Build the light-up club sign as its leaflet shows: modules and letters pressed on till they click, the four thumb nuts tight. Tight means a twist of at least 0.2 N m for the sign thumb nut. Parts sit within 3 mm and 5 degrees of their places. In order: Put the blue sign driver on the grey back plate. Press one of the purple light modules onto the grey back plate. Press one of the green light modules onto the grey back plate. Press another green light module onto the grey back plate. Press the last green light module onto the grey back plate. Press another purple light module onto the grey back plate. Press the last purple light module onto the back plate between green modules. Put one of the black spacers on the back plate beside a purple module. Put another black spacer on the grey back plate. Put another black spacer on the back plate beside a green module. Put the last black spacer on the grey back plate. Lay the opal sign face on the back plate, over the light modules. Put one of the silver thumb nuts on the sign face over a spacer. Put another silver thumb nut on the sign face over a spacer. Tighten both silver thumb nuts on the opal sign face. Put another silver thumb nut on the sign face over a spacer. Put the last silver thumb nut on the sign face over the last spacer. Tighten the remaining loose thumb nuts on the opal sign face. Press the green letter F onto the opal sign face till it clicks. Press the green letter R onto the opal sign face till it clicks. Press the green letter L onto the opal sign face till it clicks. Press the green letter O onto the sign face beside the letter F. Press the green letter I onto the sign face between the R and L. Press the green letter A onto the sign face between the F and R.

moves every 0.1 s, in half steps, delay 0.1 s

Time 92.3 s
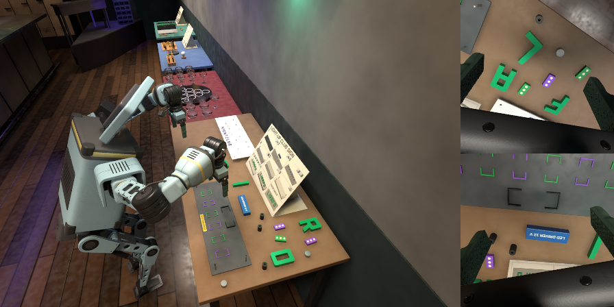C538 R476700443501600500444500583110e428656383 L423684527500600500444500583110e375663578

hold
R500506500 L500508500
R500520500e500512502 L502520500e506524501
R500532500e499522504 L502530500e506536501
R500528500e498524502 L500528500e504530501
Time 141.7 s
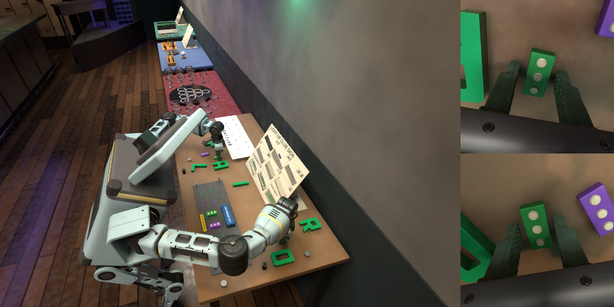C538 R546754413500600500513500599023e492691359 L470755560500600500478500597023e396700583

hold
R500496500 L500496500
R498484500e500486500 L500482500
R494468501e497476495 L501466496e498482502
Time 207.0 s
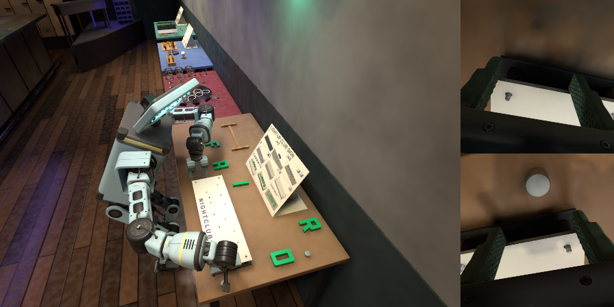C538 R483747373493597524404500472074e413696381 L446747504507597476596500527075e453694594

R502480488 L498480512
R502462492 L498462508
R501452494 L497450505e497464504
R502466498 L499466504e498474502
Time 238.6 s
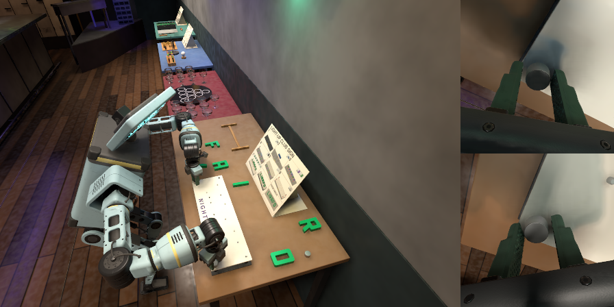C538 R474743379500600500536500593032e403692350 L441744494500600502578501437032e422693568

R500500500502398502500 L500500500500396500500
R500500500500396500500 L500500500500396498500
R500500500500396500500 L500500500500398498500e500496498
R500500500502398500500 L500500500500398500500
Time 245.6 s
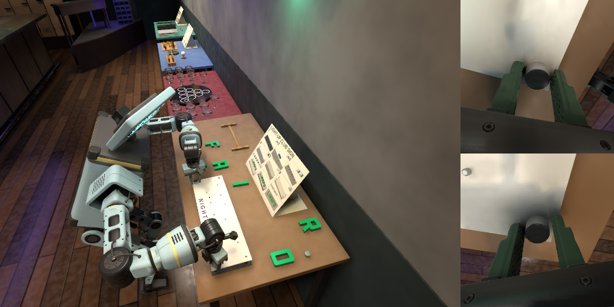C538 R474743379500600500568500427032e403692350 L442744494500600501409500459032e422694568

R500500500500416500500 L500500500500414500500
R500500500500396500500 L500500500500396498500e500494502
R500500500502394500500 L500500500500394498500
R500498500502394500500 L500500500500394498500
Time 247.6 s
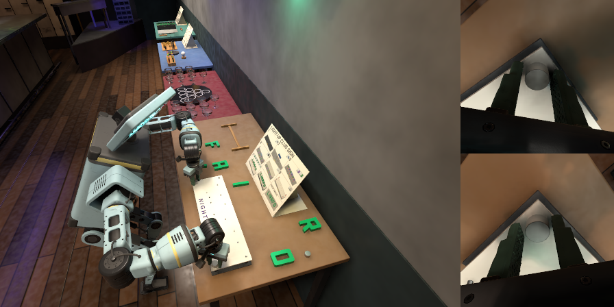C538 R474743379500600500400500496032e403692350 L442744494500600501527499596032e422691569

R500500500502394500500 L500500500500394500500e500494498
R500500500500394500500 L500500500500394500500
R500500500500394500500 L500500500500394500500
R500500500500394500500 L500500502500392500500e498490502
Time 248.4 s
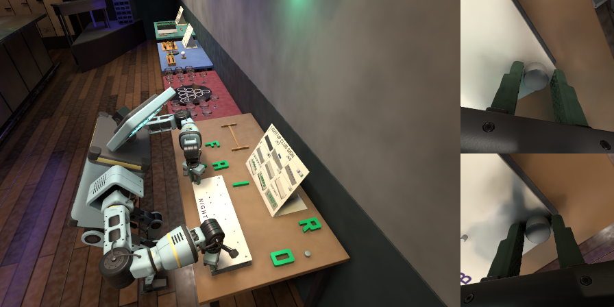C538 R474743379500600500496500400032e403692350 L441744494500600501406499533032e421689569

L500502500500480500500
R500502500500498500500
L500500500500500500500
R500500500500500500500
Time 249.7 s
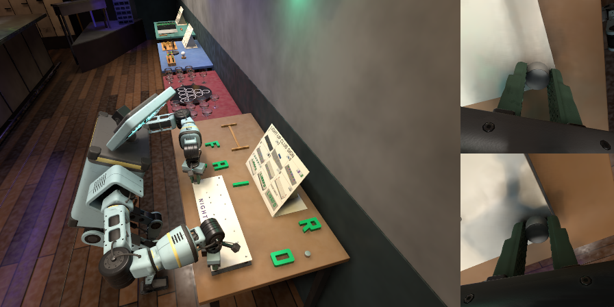C538 R474743379500600499506499400024e403692350 L442744494500600501403500524024e421688569

R500500500500508500500 L500500500500508500500
R500500500500544500500 L500500500500546500500
R500500500500584500500 L500500500500584502500
R500500500500602500500 L498500500500602502500e500502502
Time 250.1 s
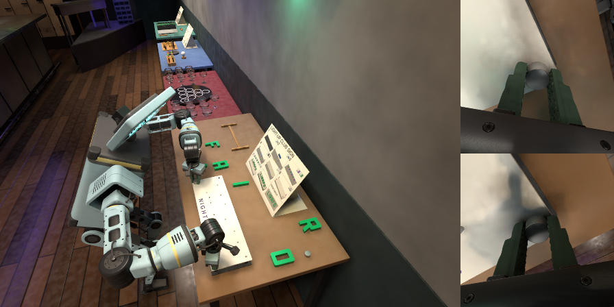C538 R474743379499600500473500404024e403692350 L442744494500600501416499555024e421690569

R500500502498606500500 L498500500500606502500
R500500502498606500500 L498500500500606502500
R500500502498604500500 L498500500500606502500
R500500502498604500500 L498500502500606502500e500502500
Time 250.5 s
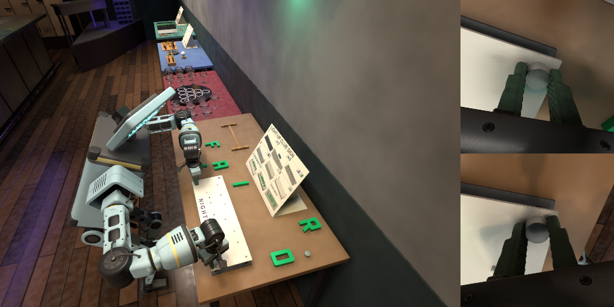C538 R474743379500600500412500452024e403692350 L442744494501600501482499598024e422691569

R500500502498606500500 L498500502500606502500
R500500502500606500500 L498500502500606502500
R502500502500604500500 L498500502501604504500
R502500502500606500500 L498500502502606502500e500500498
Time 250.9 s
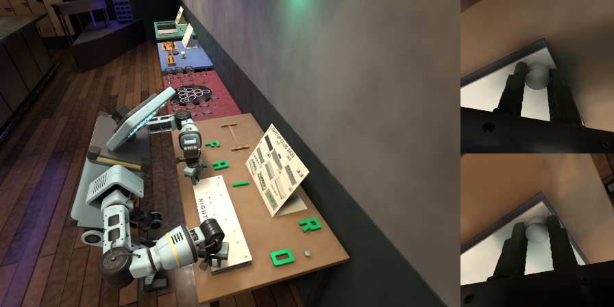C538 R474743379500600500408500539024e403692350 L442744494500600501565499576024e422692569

R502500502498606500500 L498500502500606502500
R502500502498606500500 L498500502500606502500
R502500502498606500500 L498500502500606502500
R502500500498606498500 L500500502500606502500e500500500
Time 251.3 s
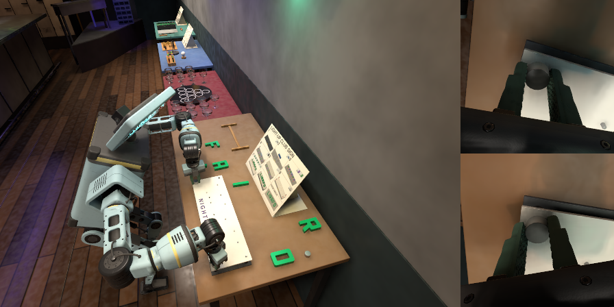C538 R474743379499600500465500594024e403692350 L442744494501600501600499505024e422693569

R502500500498604498500 L500500502500606502500
R502500500498604498500 L500500502502606502500
R502500500498606500500 L500500502502606502500
R502500500498606500500 L500500502501606504500e500498500
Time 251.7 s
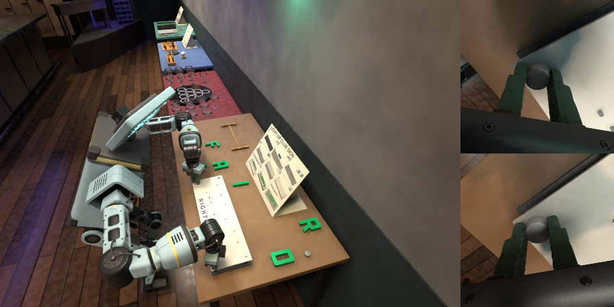C538 R474743379499600500533500595024e403691350 L442744494501600501579500439024e422693569

R502500500498606500500 L500500502501606504500
R502500500498606500500 L500500502500606502500
R502500500498606500500 L500500502500606502500
R502500500498608500500 L500500502500608502500e500498498
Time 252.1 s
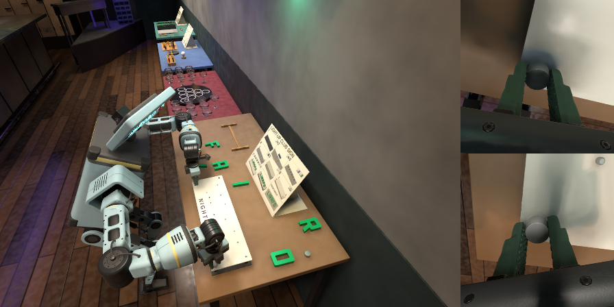C538 R474744379500600500590500543024e403691350 L441744494500600501512501401024e422694569

R502500500498600500500e504510499 L500500502500600500500
R502500500498564500500 L500500502500562500500
L500500502500524500500
R502500500500506500500
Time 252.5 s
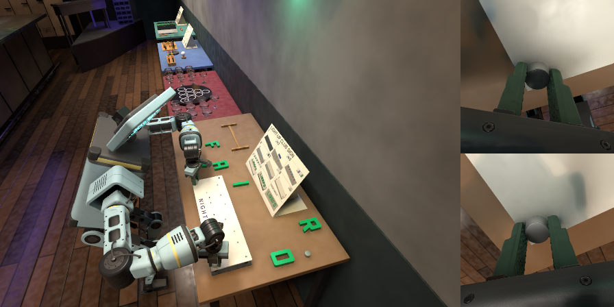C538 R474744379500600500600500497024e403692350 L441744494500600501465501406024e422694569

hold
hold
R500500500500544500500 L502500500500502500515
R500500500498588500500 L502500500500502500511
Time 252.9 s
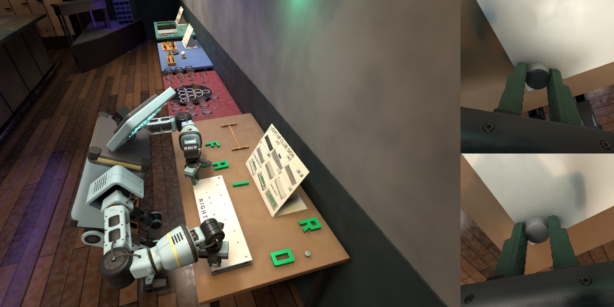C538 R474744379500600500599500483024e403692350 L441744494500600501465501406029e422694569

R500500500498606500500 L500500500
R500500500500602500500
R500500500500564500500
R500500500500524500500
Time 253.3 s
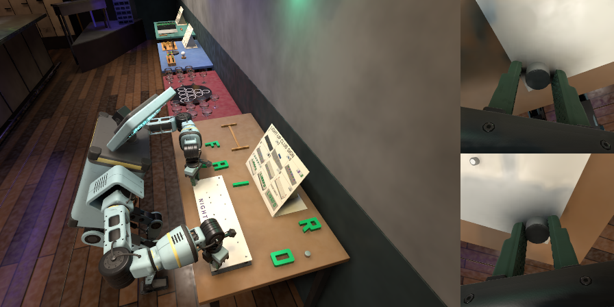C538 R474744379500600500568500427024e403692350 L441744494500600501464501407034e422694569

hold
hold
R500500500500502500523 L500500500500500500513
hold
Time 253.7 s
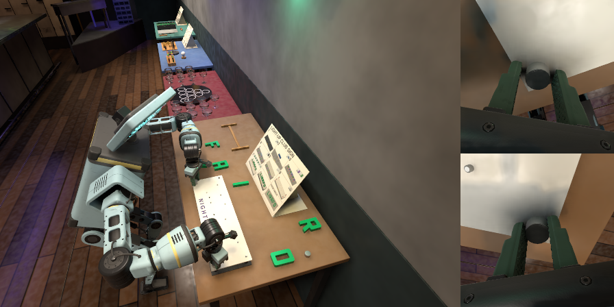C538 R474744379500600500567500426041e403692350 L441744494500600501464501407046e422694569

hold
hold
R500498500 L500498500
R500486500 L500482500
R502474500500498500500 L501464504500496500500
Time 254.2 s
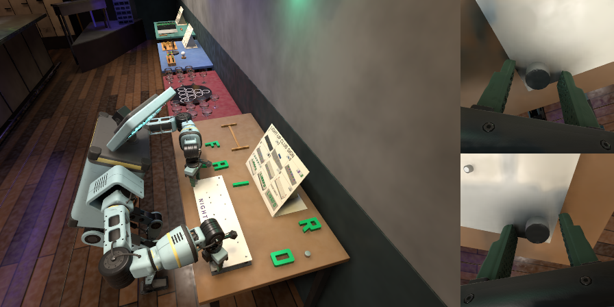C538 R474743379500600500567500425047e403692350 L441743494500600501464501407047e422693569

R507464506500490500500 L506462528502482500500
R514460513500478500500 L513468554502464500500
R519472518500464500500 L515482564500444500500
R521486519500452502500 L515492566500430500500e480492555
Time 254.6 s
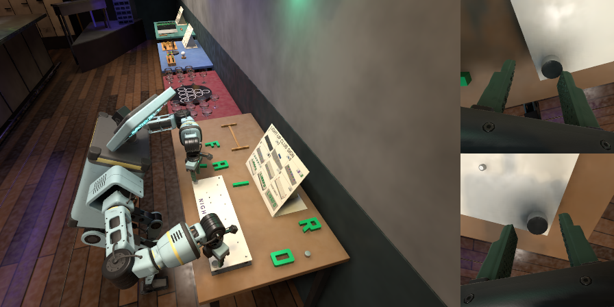C538 R476735381500600500575500434047e408699352 L443736502500600501483501401047e419690576

R521496519500446502500 L514500568500424500500e478496555
R523498519500446500500 L518502573500422500500e474496558
R523498519500446500500e531514519 L518504579500422502500
R524500521500446500500e527504516 L518504581500422502500
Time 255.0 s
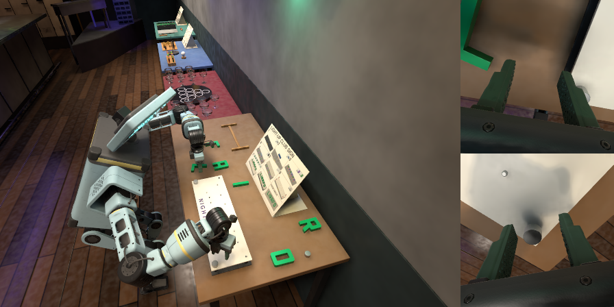C538 R481734385500600500595500469047e415706356 L447736518500600500540500409047e414689589

R524502521500446500500e525504515 L517506583502422500500
R524500521500446500500e523502515 L519504584502424500500
R526502522500446500500e527500518 L521508586500422500500
R528502522500446500500e527506520 L521508588500422500500
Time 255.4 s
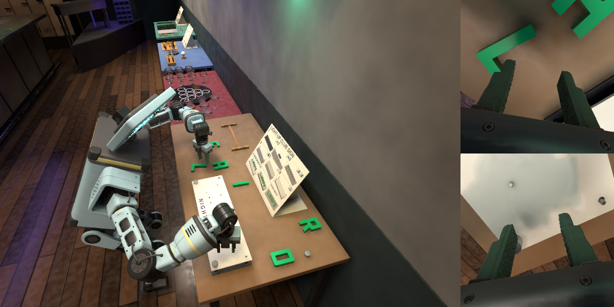C538 R486734389499600500600501510047e422706360 L451737536499600500585501447047e406690601

R528504522500446500500e527502520 L520508592502422500500
R526504524500446500500e523496517 L520508592502422500500
R526504524500446500500e525498519 L522508590502424500500
R528504524500446500500e525494519 L522508592502422500500
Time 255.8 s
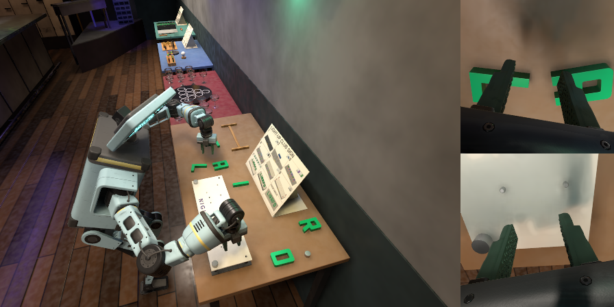C538 R492735394500600499587501549047e427706364 L456739556499600499600501504047e398691609

R528504522500446500500 L522510592500422500500
R528504522502446500500 L522508592500422500500
R528504524502446500500 L522508592502424500500
R528504524500446498500 L522508592502424500500
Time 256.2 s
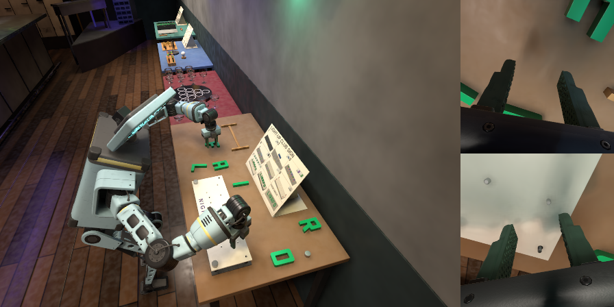C538 R499736400499600500556500583047e433706370 L461741579499600499576501565047e393693615

R528504524500446498500 L520508592502422500500e485498511
R526504522500446500500 L520506592502422500500e488494508
R526504522500446500500 L522506590502422498500
R528504524500446500500 L522506590502424498500
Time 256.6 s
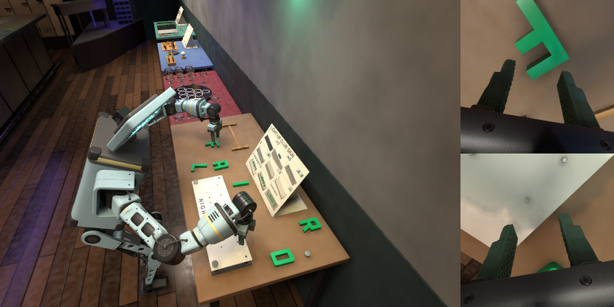C538 R504737404500600500522500597047e438706375 L465742597499600499532501595047e391692616

R528504524500446500500 L520506590502428500500
R526502524500448500500 L520504592502436500500
R526502522500458500500 L519502577502452500500
R524500521500470500500 L513502558500472498500
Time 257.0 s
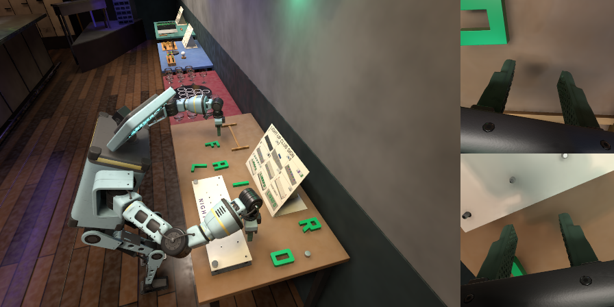C538 R511737410500600500480500598047e443706382 L470743619499600499478500597047e394693614

R516502513500484500500 L508500530500488498500
R505500503
hold
hold
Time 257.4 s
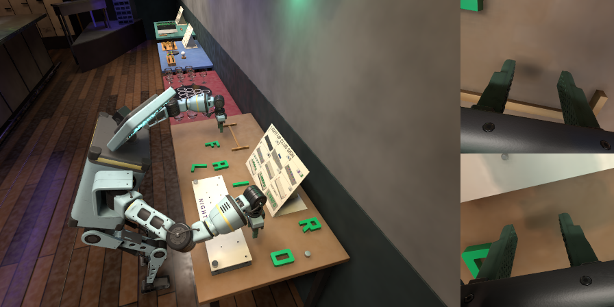C538 R513738412500600500473500596047e445706384 L471743622500600499472501596047e395693613

B501500500
B506497500
B516490500
B527483500
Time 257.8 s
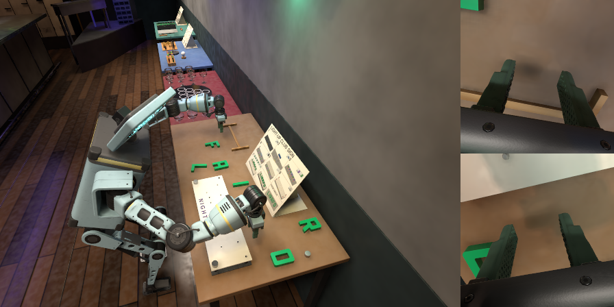C538 R514737412500600500473500596047e448706383 L473743622500600499472501596047e398693612

B537476500
B544471500
B549469500
B551468500
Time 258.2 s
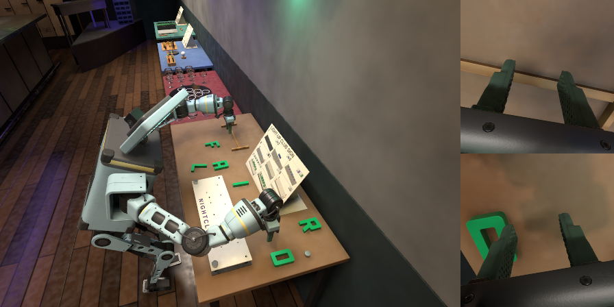C538 R534738406500600500473500596047e469706377 L492743616500600499473501596047e419693606

B551467500
B548469500
B543473500
B536477500
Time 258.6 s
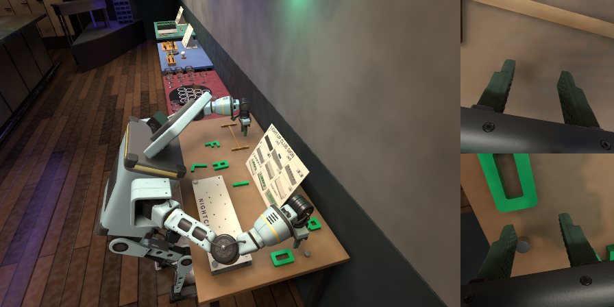C538 R562738397499600500473500596047e494706370 L520743608500600500473500596047e443693598

L495500503 B526483500
B515490500
hold
hold
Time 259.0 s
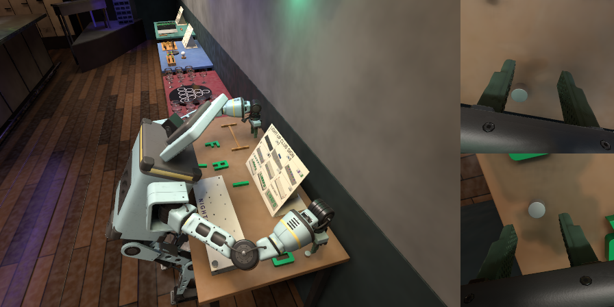C538 R571738394499600500473500596047e503706367 L529743605500600500473500596047e452693596

hold
hold
hold
hold
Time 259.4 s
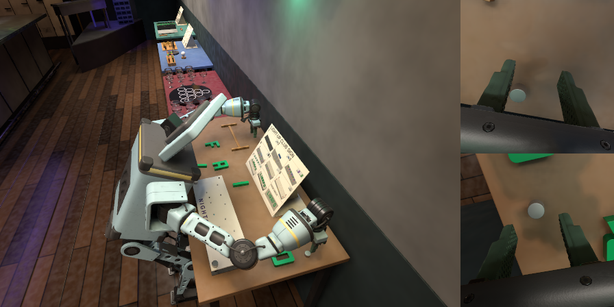C538 R570738395500600500473500596047e502706367 L528743605500600499472501596047e452693596

hold
R498504498 L512496500501500494500
R499508496 L529490500505500487500
R497514495500502500500 L545484499506500479500
